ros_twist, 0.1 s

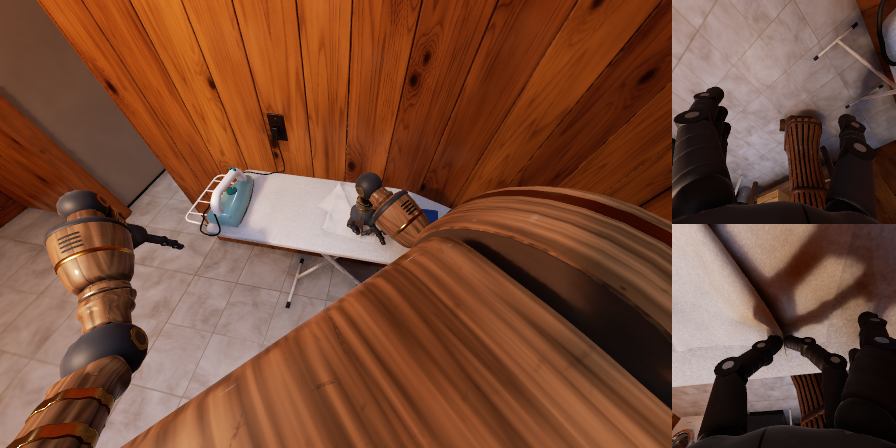R 450 -383 905, 0 0 -100, -76 -65 -1, 0, tips 0 -11 143, 23 86 141, 0 7 144, -23 86 141. L 698 237 975, 0 0 -100, 0 -100 0, 126, tips 0 76 145, 23 -74 147, 0 -74 147, -23 -74 147. Camera 111 -42 1584, 50 -34 -80, -56 -83 0

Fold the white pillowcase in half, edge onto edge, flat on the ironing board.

right_twist: {linear: {x: 0.003, y: -0.001, z: 0.029}, angular: {x: -0.13, y: -0.13, z: 0.35}}
right_gripper: {position: 0.042}
right_thumb: {thumb_x: 0.000, thumb_y: -0.028, thumb_z: -0.001}
right_index: {index_x: 0.000, index_y: 0.034, index_z: -0.027}
right_middle: {middle_x: 0.000, middle_y: 0.037, middle_z: -0.001}
right_ring: {ring_x: 0.000, ring_y: 0.000, ring_z: 0.000}
left_twist: {linear: {x: 0.000, y: 0.001, z: 0.000}, angular: {x: 0.00, y: 0.00, z: 0.00}}
left_gripper: {position: 0.126}
left_thumb: {thumb_x: 0.000, thumb_y: 0.000, thumb_z: 0.000}
left_index: {index_x: 0.000, index_y: 0.000, index_z: 0.000}
left_middle: {middle_x: 0.000, middle_y: 0.000, middle_z: 0.000}
left_ring: {ring_x: 0.000, ring_y: 0.000, ring_z: 0.000}
